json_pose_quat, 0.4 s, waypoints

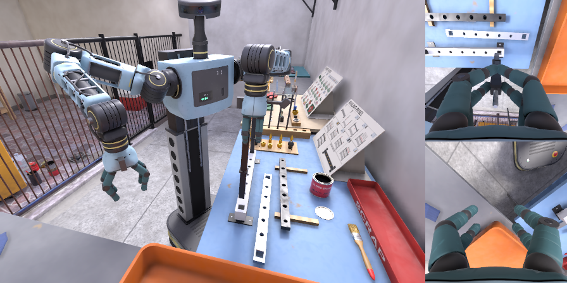R 272 -460 229, 0 0 -100, 18 98 0, 59, tips 19 -38 131, 19 37 131, -19 37 131, -19 -37 131. L 443 -128 334, -1 1 -100, 56 -83 -1, 0, tips 19 7 128, 19 -4 127, -19 -15 130, -19 15 130. Base. Camera 784 -570 618, -67 57 -47, 66 75 -3
{"right": {"position": [0.272, -0.460, 0.229], "rotation": [0.001, -0.091, -0.996, -0.002], "gripper": 0.059, "thumb": [0.019, -0.038, 0.131], "index": [0.019, 0.037, 0.131], "middle": [-0.019, 0.037, 0.131], "ring": [-0.019, -0.037, 0.131]}, "left": {"position": [0.443, -0.128, 0.334], "rotation": [0.006, -0.956, -0.292, 0.004], "gripper": 0.000, "thumb": [0.019, 0.007, 0.128], "index": [0.019, -0.004, 0.127], "middle": [-0.019, -0.015, 0.130], "ring": [-0.019, 0.015, 0.130]}, "base": [0.000, 0.000, 0.000]}

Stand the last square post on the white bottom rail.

{"right": {"position": [0.272, -0.459, 0.230], "rotation": [0.000, -0.091, -0.996, -0.002], "index": [0.019, 0.038, 0.131], "middle": [-0.019, 0.038, 0.131], "ring": [-0.019, -0.038, 0.131]}, "left": {"position": [0.449, -0.141, 0.311], "rotation": [-0.002, -0.956, -0.292, -0.001], "thumb": [0.019, -0.001, 0.124], "index": [0.019, 0.008, 0.120], "middle": [-0.019, 0.008, 0.119], "ring": [-0.019, -0.009, 0.119]}}
